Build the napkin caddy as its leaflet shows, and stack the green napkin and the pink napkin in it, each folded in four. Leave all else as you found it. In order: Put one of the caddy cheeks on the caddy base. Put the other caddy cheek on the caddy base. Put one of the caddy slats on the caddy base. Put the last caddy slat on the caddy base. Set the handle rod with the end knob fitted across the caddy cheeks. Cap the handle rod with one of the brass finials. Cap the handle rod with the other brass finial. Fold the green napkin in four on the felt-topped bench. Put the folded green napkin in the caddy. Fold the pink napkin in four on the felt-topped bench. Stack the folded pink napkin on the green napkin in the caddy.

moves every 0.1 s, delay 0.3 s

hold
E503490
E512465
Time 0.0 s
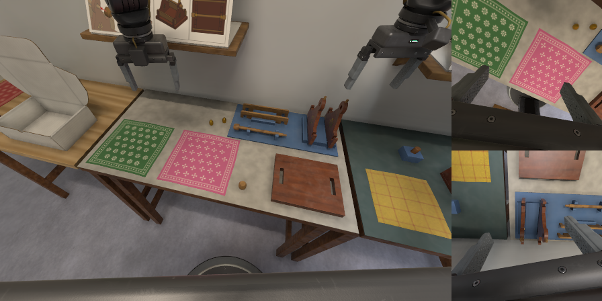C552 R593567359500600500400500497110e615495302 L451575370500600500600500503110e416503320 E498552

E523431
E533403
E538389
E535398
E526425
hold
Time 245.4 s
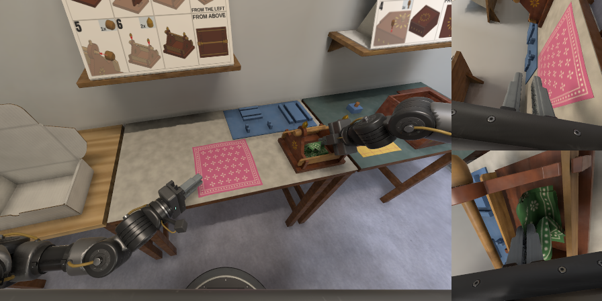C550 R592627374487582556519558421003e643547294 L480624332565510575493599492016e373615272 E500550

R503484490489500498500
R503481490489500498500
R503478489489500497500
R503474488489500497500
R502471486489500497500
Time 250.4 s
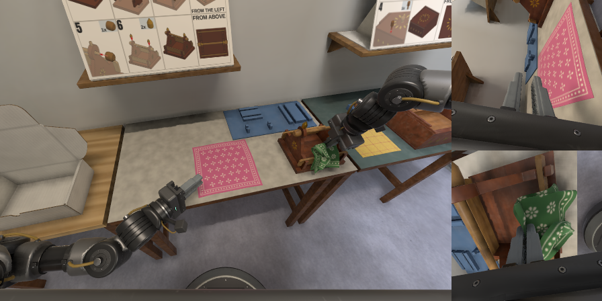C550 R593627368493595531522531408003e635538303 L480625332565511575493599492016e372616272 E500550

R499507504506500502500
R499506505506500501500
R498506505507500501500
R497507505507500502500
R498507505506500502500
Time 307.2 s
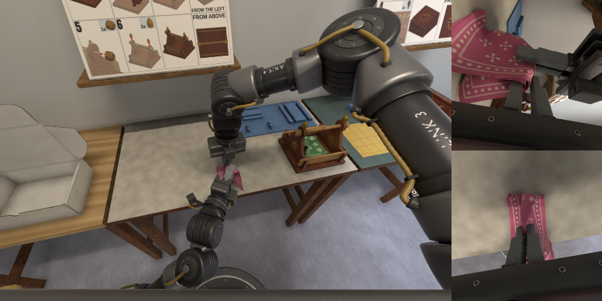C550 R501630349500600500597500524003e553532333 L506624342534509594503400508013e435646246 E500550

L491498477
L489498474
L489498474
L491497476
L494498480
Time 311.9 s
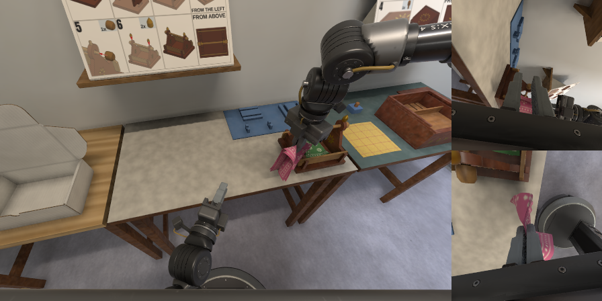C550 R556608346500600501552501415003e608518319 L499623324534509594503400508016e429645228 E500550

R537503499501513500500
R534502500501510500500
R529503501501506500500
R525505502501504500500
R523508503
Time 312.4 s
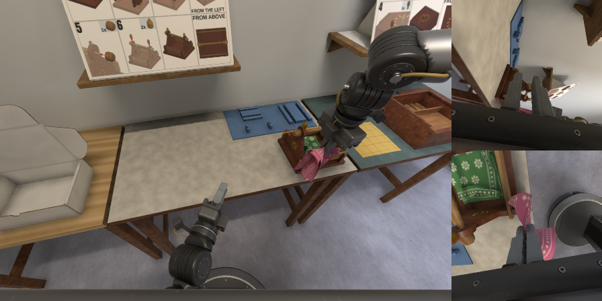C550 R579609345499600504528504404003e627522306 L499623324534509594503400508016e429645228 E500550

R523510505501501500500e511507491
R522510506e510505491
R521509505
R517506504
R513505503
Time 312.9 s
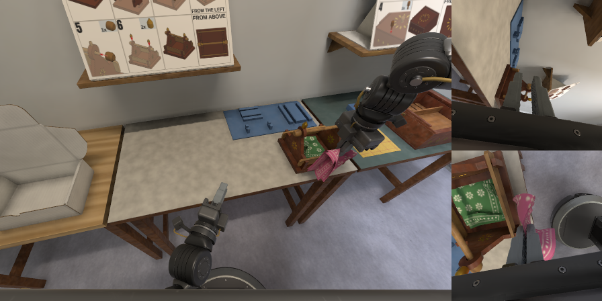C550 R592613347499600506523506403003e634525301 L499623324534509594503400508016e429645228 E500550

R507502502
R503501500501500500500
hold
hold
hold
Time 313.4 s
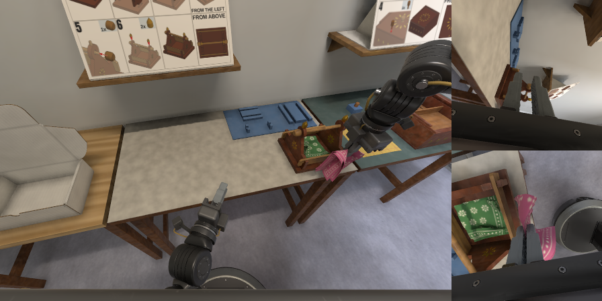C550 R598615349499600506523506403003e636527299 L499623324534509594503400508016e429645228 E500550

hold
hold
R499499500
hold
hold
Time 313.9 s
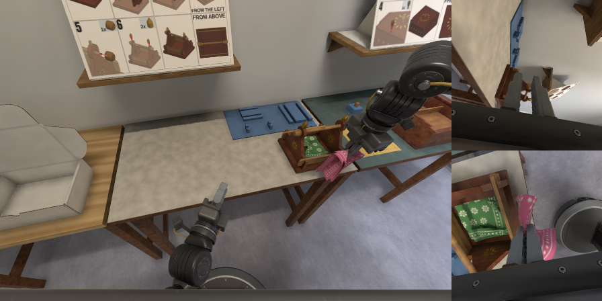C550 R599615348499600507523507403003e636527299 L499623324534509594503400508016e429645228 E500550

hold
hold
hold
hold
hold
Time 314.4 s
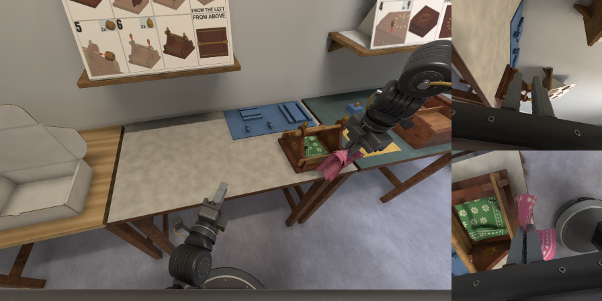C550 R598615348499600507523507403003e636527299 L499623324534509594503400508016e429645228 E500550

R499502504
R498504508
R496506513
R495507516501500500500
R495508516502500501500
R495508515503500501500
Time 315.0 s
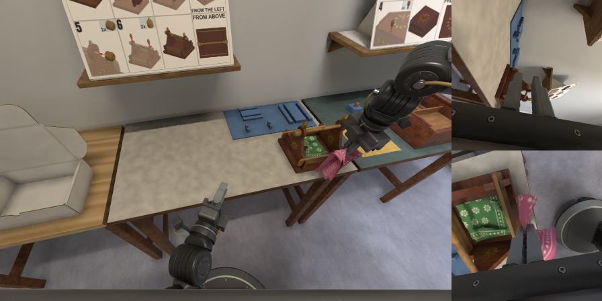C550 R598616351499600507523507403003e635527300 L499623324534509594503400508016e429645228 E500550

R496508515504500501500
R495507516505500501500
R496507515506501501500
R496506515507500501500
R497506513507500502500
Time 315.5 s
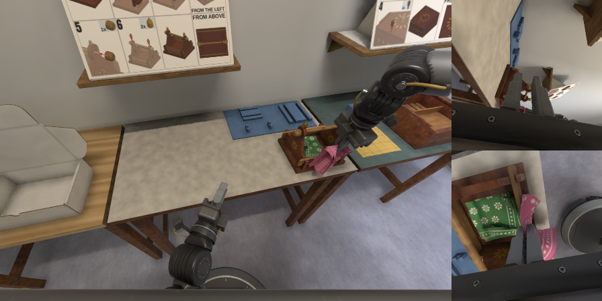C550 R595620359497599512523512403003e631530305 L499623324534509594503400508016e429645228 E500550

R497506513507500502500
R497506511507500502500
R497506510507500502500e504504497
R498506508507500502500
R499506507508500501500
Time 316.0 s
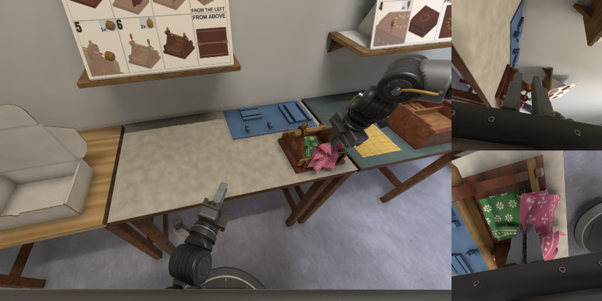C550 R594623365495597522522522405003e632533305 L499623324534509594503400508016e429645228 E500550

R499506506507500501500
R498506506507500502500
R498506506507500502500
R499505506507500502500
R499504506507500502500
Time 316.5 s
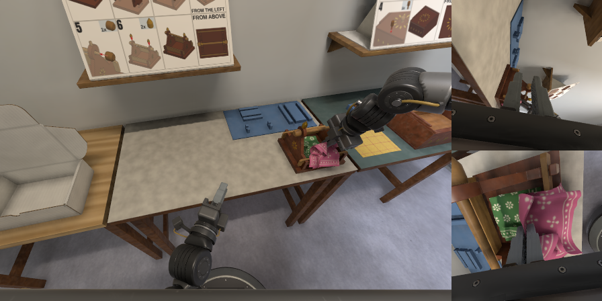C550 R593627370492594534522535409003e635537303 L499623324534509594503400508016e429645228 E500550

R499505505507500502500
R498506506507500502500
R497506506507500502500
R498507506507500501500
R499506506506500501500
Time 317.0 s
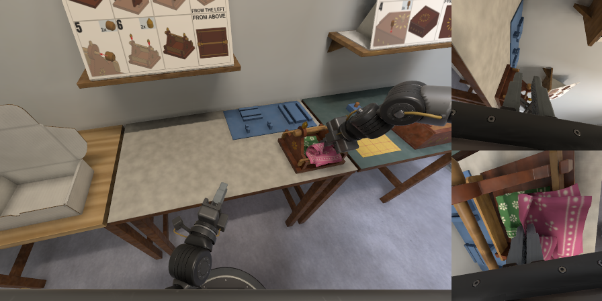C550 R592629372490589544520545413003e638541301 L499623324534509594503400508016e429645228 E500550

R500506506506500501500
R500505506506500501500
R499505506505500502500
R498505506505500502500
R498505506505500501500
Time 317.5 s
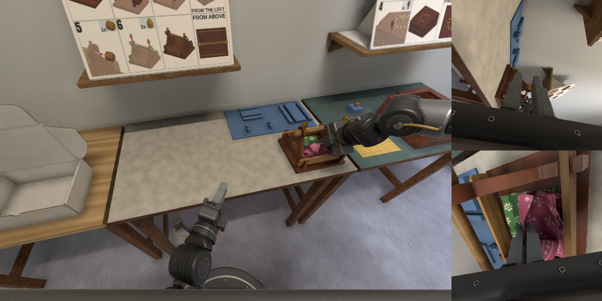C550 R592632375488584553519555418003e640545299 L499623324534509594503400508016e429645228 E500550

R498505505506500501500
R499504505505500501500
R500505503504500501500
hold
hold
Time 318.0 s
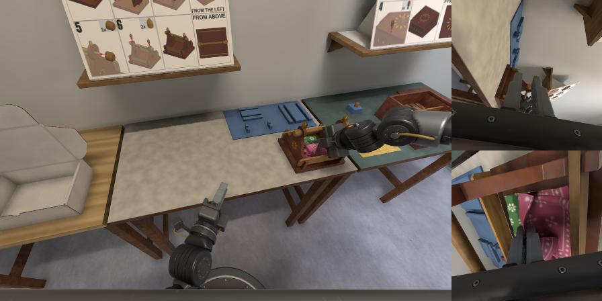C550 R591635378486578561518562424003e641550298 L499623324534509594503400508016e429645228 E500550

hold
R499499502502500501500
R498499503
R498499504503500501500
R498498504503500500500
R499498504504500500500
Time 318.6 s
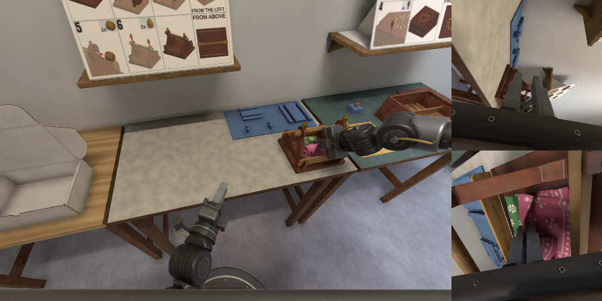C550 R591636379485576563518565426003e641552297 L499623324534509594503400508016e429645228 E500550

R499498504503500501500
R499498504503500501500
R499498504503500501500
R498498504503500501500
R498499504503500501500
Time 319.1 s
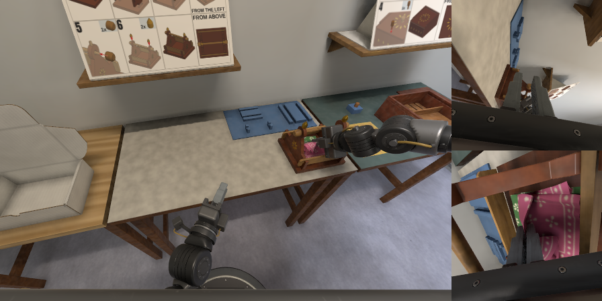C550 R590635381485573567517568429003e642553297 L499623324534509594503400508016e429645228 E500550

R499499503
hold
hold
hold
R500500500500500500515
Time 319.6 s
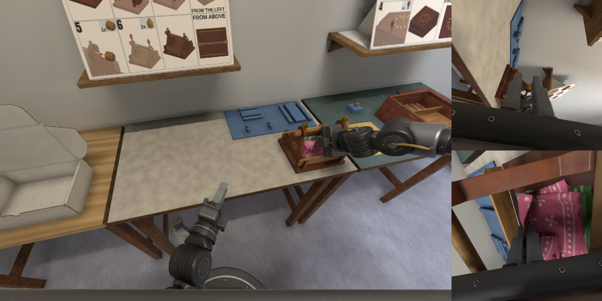C550 R590635383483570570516572432003e642554296 L499623324534509594503400508016e429645228 E500550

R500500500500500500509
hold
hold
R500500500500500500510
hold
hold
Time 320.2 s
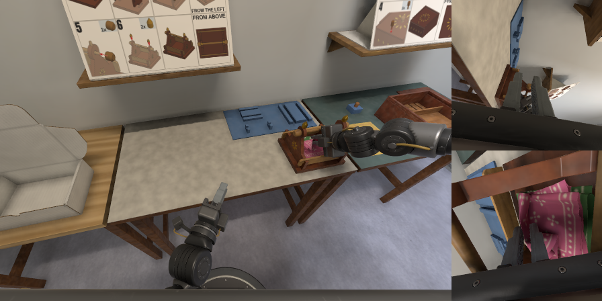C550 R590635383483570570516572432012e642554296 L499623324534509594503400508016e429645228 E500550

hold
R500500499500500500508
hold
hold
hold
